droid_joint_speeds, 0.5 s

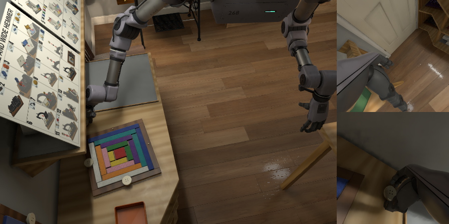R joints -29 43 65 2 -42 107, 153 -718 822, -1 0 -100, 1 -100 0, 49, tips 15 15 124, 23 78 126, 5 79 125, -11 40 66, -27 37 59. L joints -32 9 126 6 -80 6, 224 299 916, -38 0 -92, -92 -1 38, 96, tips 15 12 123, 26 -105 124, 5 -106 125, -16 -106 122, -40 -102 103. Torso joints 705. Base. Camera 842 -285 1881, -57 -1 -82, 2 100 -3

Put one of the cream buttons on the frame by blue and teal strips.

[0.01, -0.01, -0.02, -0.01, 0.01, -0.01, 0.58, 0.000, 0.010, 0.000, -0.002, -0.012, 0.000, 0.000, -0.010, 0.000, 0.000, 0.000, 0.000, 0.000, 0.000, 0.000, 0.00, 0.00, 0.00, 0.00, 0.00, 0.00, 0.00, 0.000, 0.000, 0.000, 0.000, 0.000, 0.000, 0.000, 0.000, 0.000, 0.000, 0.000, 0.000, 0.000, 0.000, 0.000, 0.000, 0.000, 0.000, 0.000]
